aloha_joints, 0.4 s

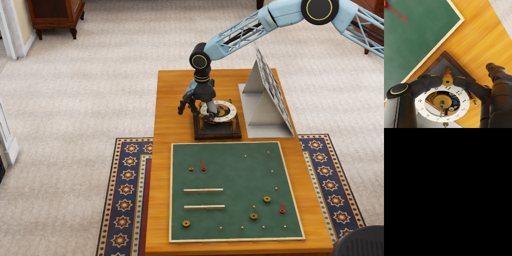R joints 13 62 9 67 -10 53 31, 892 -114 89, 0 0 -100, 83 -55 0, 19, tips 0 -23 158, 30 95 176, 0 19 160, -30 97 176. Torso joints 605. Camera 600 1388 1205, 17 -78 -61, -98 -21 -1
[0.221, 1.076, 0.162, 1.161, -0.175, 0.927, 0.548, 0.13, 0.000, -0.023, 0.158, 0.030, 0.095, 0.176, 0.000, 0.019, 0.160, -0.030, 0.097, 0.176, 0.605]

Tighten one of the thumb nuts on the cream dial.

[0.219, 1.075, 0.164, 1.161, -0.178, 0.928, 0.541, 0.14, 0.000, -0.024, 0.158, 0.030, 0.095, 0.176, 0.000, 0.020, 0.160, -0.030, 0.097, 0.176, 0.605]
